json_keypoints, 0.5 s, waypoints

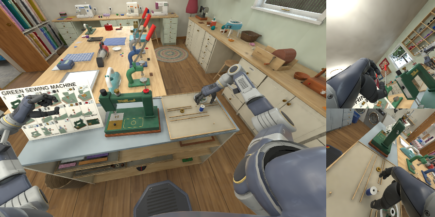R 541 -383 101, 0 0 -100, 18 98 0, 77, tips 15 2 125, 24 93 126, 6 95 125, -10 40 66, -21 39 59. L 515 363 273, 46 -79 -41, -23 34 -91, 12, tips 17 -28 106, 17 -66 108, 6 -43 74, -10 -40 66, -21 -39 59. Base. Head -11 50. Camera 110 -15 624, 63 -13 -77, -20 -98 0
{"right": {"points": [540.6, -382.6, 221.1, 532.1, -430.3, 101.1, 549.3, -335.0, 101.0], "thumb": [14.8, 2.2, 125.0], "index": [24.0, 92.8, 125.9], "middle": [6.4, 95.4, 125.4], "ring": [-9.7, 39.9, 65.8], "little": [-21.5, 38.7, 59.5]}, "left": {"points": [459.8, 457.6, 322.1, 511.5, 368.5, 258.5, 518.7, 357.7, 287.5], "thumb": [17.4, -27.8, 106.1], "index": [17.5, -65.9, 107.8], "middle": [6.4, -43.4, 73.8], "ring": [-9.8, -40.4, 66.2], "little": [-21.4, -39.3, 59.2]}, "base": [0.0, 0.0, 0.000], "head": [-0.200, 0.869]}

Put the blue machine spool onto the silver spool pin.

{"right": {"points": [540.3, -384.6, 189.1, 534.1, -418.9, 69.1, 546.5, -350.3, 69.1], "thumb": [15.8, 18.4, 124.0], "index": [22.9, 79.9, 125.7], "middle": [6.3, 80.2, 124.5], "ring": [-9.7, 40.4, 65.3], "little": [-21.2, 38.8, 59.0]}, "left": {"points": [459.8, 458.0, 321.6, 511.4, 368.8, 258.0, 518.6, 358.0, 287.1], "thumb": [17.0, -27.7, 106.0], "index": [17.5, -65.8, 107.8], "middle": [6.3, -43.9, 73.1], "ring": [-9.8, -40.4, 66.3], "little": [-21.2, -39.3, 58.6]}, "base": [0.0, -0.1, 0.000]}
